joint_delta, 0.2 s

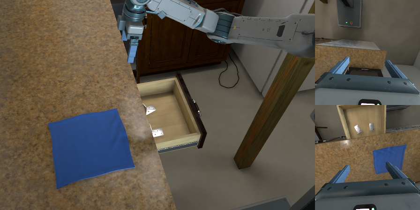R joints 31 54 93 58 -112 7, 560 -565 434, 18 4 -98, 5 100 5, 110. L joints -18 144 122 131 -48 25, 451 377 524, 0 0 -100, 0 100 0, 110. Torso joints 893. Camera 722 227 1143, -21 -59 -78, -96 27 6

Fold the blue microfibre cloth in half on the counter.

R520387416347503414500 L501499500499499500500
